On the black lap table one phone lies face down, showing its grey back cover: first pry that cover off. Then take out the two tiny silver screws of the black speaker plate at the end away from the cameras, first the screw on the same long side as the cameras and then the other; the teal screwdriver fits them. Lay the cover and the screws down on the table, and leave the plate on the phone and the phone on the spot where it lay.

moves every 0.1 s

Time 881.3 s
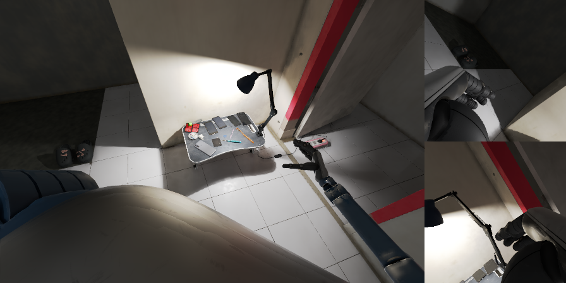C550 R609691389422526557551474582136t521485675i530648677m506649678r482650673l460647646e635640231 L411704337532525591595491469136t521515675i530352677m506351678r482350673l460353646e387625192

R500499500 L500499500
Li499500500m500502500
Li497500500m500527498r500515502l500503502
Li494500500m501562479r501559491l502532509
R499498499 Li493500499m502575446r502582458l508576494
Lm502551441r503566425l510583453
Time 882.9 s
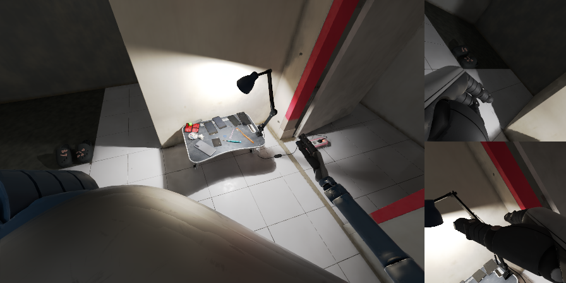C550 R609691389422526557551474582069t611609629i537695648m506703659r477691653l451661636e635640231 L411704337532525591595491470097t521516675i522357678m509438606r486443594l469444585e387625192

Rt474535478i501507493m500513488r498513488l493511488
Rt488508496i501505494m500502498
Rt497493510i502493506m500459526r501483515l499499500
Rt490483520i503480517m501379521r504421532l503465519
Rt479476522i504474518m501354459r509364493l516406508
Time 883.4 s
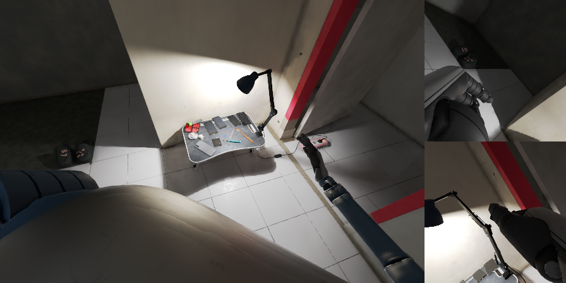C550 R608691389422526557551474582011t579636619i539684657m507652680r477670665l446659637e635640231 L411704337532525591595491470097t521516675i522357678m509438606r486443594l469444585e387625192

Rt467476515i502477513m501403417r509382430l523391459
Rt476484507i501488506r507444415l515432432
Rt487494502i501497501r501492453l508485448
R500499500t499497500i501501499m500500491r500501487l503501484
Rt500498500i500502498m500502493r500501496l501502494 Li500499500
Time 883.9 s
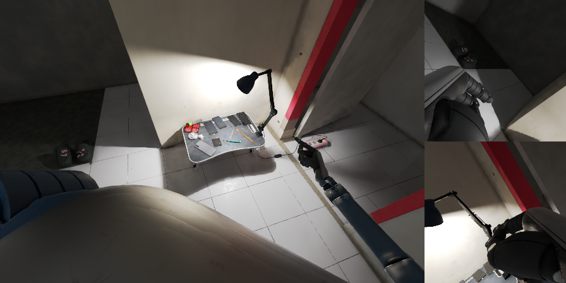C550 R609691389422526557551474582000t546613634i541654675m507555595r486553586l468552581e635640231 L411704337532525591595491470097t521516675i522357678m509438606r486443594l469444585e387625192

R497499500499500502500i500503498 L502499504497499496500t500497501i500502500e492499506
R492499500498501504500 L505498511493498490500t500493501i500506500e483497512
R488499500497501506500i501505497 L507497516490496486500t500490501i500508500e485499513
R486500500496501507500i501505497 L508496519488495484500t500490500i500509500e483500517
R486499500496501507500 L509496520487495484500t500490500i500509500e468497531
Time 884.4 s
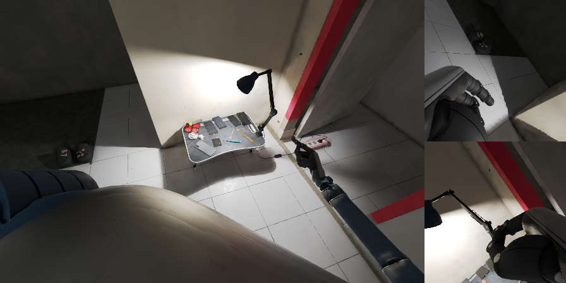C550 R604691389421522557554482582000t546611634i540651676m507557591r486554583l469553578e634641231 L414704343532531590593470478081t522505677i522366678m509438606r486443594l469444585e381625197

R485499499495501507500 L510496520486496484500t500490500i500510500e461496541
R484499499495501508500 L510497521485495483500t500490500i500510500e463498545
R484499499495501508500 L511496522485493482500t500490500i500510500e465498551
R484499499495501508500 L511496523484493482500t500490500i500510500e466497556
R484499500494501509500 L511495525483492482500t500489500i500510500
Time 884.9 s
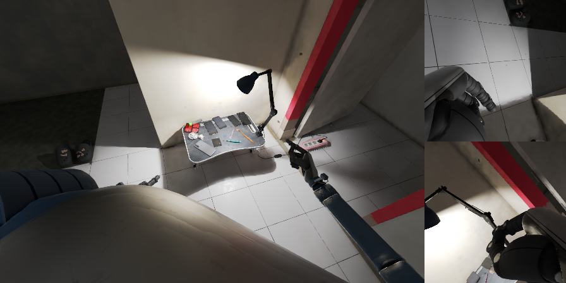C550 R596691389419516557557498582000t546611634i540651676m507557591r486554583l469553578e634641229 L419703354533542584578438501056t522488677i522383678m509438606r486443594l469444585e363624220

R482500499493501510500 L512496526482490481500t500489500i500510500
R481499499494502510500 L513495528481489481500t500490500i500511500
R480499499494502510500 L513495529481488480500t500490500i500511500e482499568
R480500499493501510500 L513495530480487480500t500490500i500511500e476487578
R479498500493501510500 L512494531479485481500t500490500i500505500e484489576
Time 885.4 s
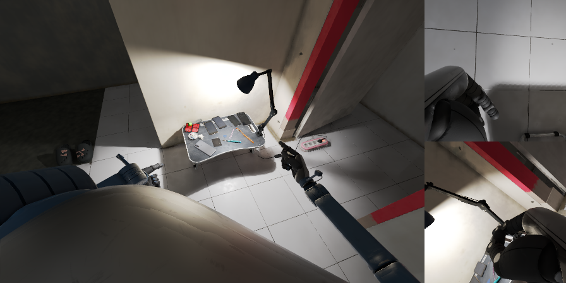C550 R586690388418507557558519579000t546611635i540651676m507557591r486554583l469553578e632643229 L427703368533557576546420540030t522471677i522401678m509439606r486443594l469444585e354624252

R478499499493501511500 L513494532479484481500t500490500i500505500e498500564
R477499499493501512500 L514494534479482480500t500499499i500504499e502499562
R477499499492502512500 L514494536478480480500t501488497i502517496m500500497r500499497l501500498e508503559
R476499499492502512500 L514493537478478481500t499499500i499502500m499500500r500499500l501500500e519514551
R476500498492501512500 L515494537478477482500t499499501r500500501e528523543
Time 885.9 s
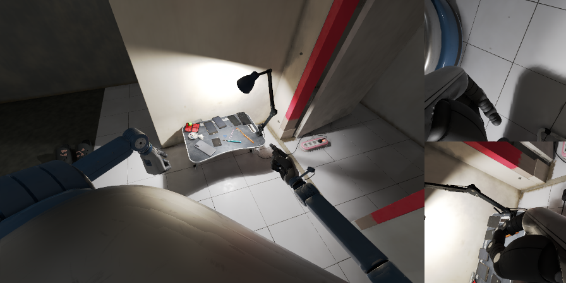C550 R573690388420498560553543573000t546611634i540651676m507557591r486554583l469553578e630645228 L434701385530572562496436576011t522459675i523414676m509439604r486442592l470444584e357627281

R476499498492501513500 L516494536480476482500i499496501e532525535
R475499499492502513500 L515495536483475482500t501486497i502514496m500500497r500500498l500500498e534525528
R474499499492502512500 L515496535485474483500t500499500i499498500m501500500r500500501l500501500e534525523
R475499499492501512500 L515496535485474483500m500500501r500500501l500500501
R476499499492501512500 L516496534485473484500
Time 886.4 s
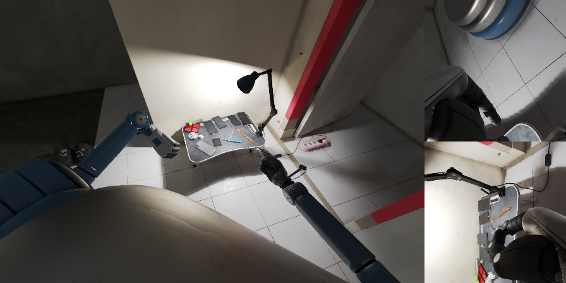C550 R560690388424488564542565563000t546611634i540651676m507557591r486554583l469553578e625648229 L443700404529581550442473577013t521458676i522410677m509438605r486443594l470445584e375640297

R475499499492501512500 L515496534486472485500t500502501
R475499498492501513500 L516496534485471487500
R475499498492502513500 L516495535484471489500
R475499498492502512500 L516495535483470491500
R475498499493501512500 L516496534482469493500
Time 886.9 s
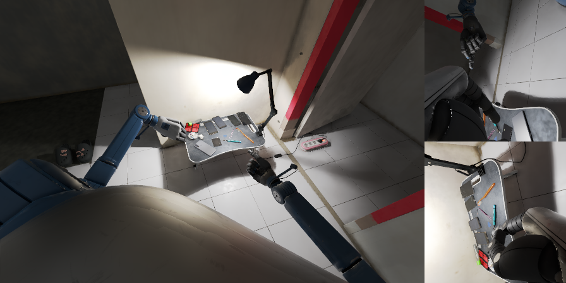C550 R547690388430481569527583550000t546611634i540651676m507557591r486554583l469553578e618652229 L452698422525589537408510538016t521460677i521408678m509438606r486443594l470444585e391646308

R476498499493501513500 L516496534483469495500
R475499499492502513500e482509502 L517495535484468497500e529506518
R475499498492502512500e479511501 L517495535485467498500e529505516
R474498498492501512500e477511500 L517495535486466500500e528504516
R475498499492501512500e474512499 L517496535487466502500
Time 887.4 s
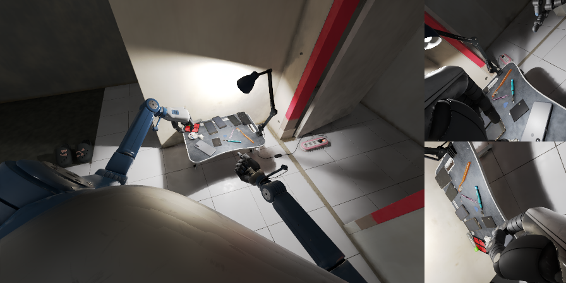C550 R532690387437476574507593536000t546611634i540651676m507557591r486554583l469553578e607658229 L458698439514598517405518474016t521460677i521408678m509438606r486443594l470444585e405649318

R474498499492501513500e473512499 L517495534488466503500
R477498499493502512500e473511499 L516495532491468505500
R480499498494502510500e472511497 L514496529493471506500
R484498498495501508500e477508498 L512496523495477505500
R487498499496501506500e485505501 L508497516498483505500
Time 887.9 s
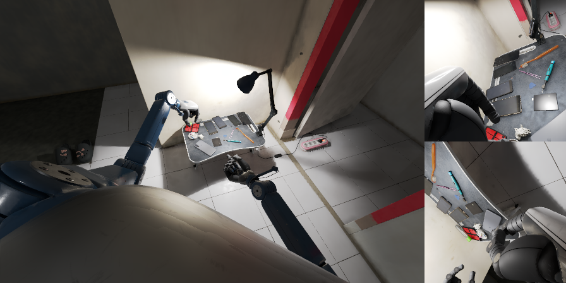C550 R521690386444474579488597523000t546611634i540651676m507557591r486554583l469553578e593664227 L466697455504600500432502426016t521460677i521408678m509438606r486443594l470444585e420647329

Re494501502 L504497508500491504500
R498499499500500501500
L499499499502499501500
L499500499
hold
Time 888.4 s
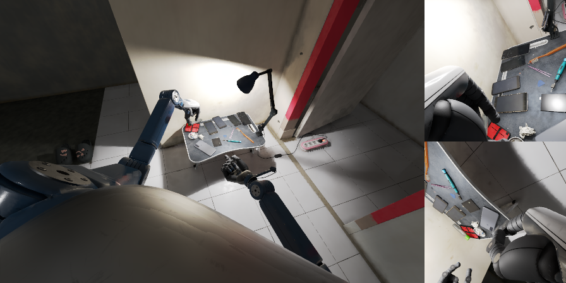C550 R519690386446474580485597522000t546611634i540651676m507557591r486554583l469553578e592665227 L467696457501600500439500421016t521460677i521408678m509438606r486443594l470444585e422647329

hold
hold
R500498499
R500497499 L499497498
hold
hold
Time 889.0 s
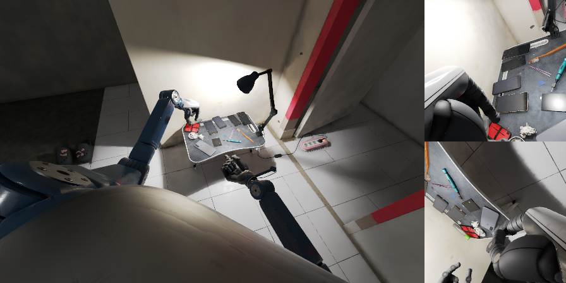C550 R519689386445474580485597522000t546611634i540651676m507557591r486554583l469553578e592665227 L466696457500600500439501421016t521460677i521408678m509438606r486443594l470444585e422647329

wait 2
R500502499e498504501 L500501500e503502503
R500508499e498510501 L500507500e503508503
R500516499e500516502 L501515499e502515503
R500521500e501519503 L501522499e502519502
R500524500e501520503 L500525499e502520501
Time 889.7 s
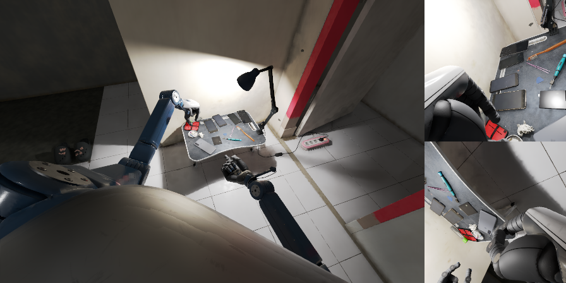C550 R521688386445474580486597522000t546611635i540651676m507557591r486554583l469553578e593662227 L468694457500600500439500421016t521460677i521408678m509438606r486443594l470444585e424645329

R500522499e501520502 L500521499500500500500e502520502
R500520499e501520501 L500518499e501520502
R501519499e500521501 L500517499e501520502
R500520499e500521502 L500520499e502520502
R500519499e500521502 L500519500e502520502
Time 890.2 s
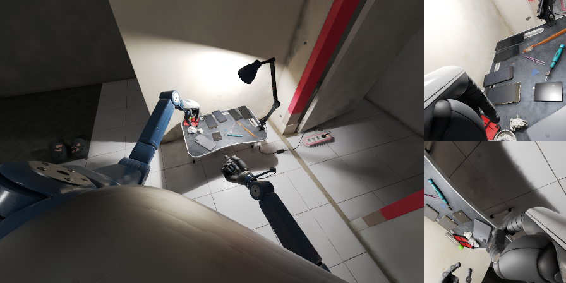C550 R522690387447474581486597522000t546611635i540651676m507557591r486554583l469553578e591664226 L470697458500600500437500422016t521460677i521408678m509438606r486443594l470444585e424646331

R500519500e500521502 L500518500e502520502
R500519499e500521502 L500518499e501520502
R500520499e500521502 L500520499e501520501
R500517499e500521501 L500517499e501520502
R500511500e499519501 L500511499e501518503
